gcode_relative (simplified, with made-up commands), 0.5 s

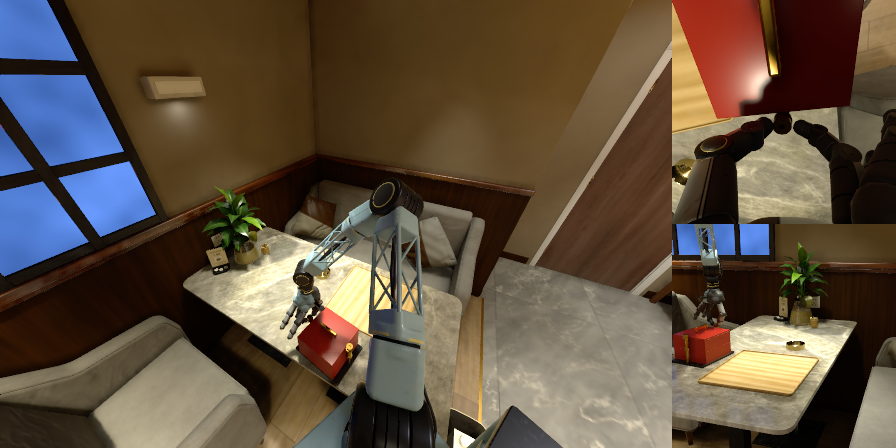R 600 -132 163, 0 0 -100, -12 99 0, 27, tips 0 -27 176, 30 124 157, 0 23 178, -30 125 157. Base. Camera 12 150 1089, 67 -50 -55, -60 -80 0

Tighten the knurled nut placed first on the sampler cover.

G91 G1 X0.8 Y-0.7 Z0.8 A0.0 B0.1 C-26.1 S6.6
M100 (thumb) 0.0 8.2 -3.3
M100 (index) 0.0 -6.4 5.4
M100 (middle) 0.0 -13.3 -4.7
M100 (ring) 0.0 -8.3 7.0
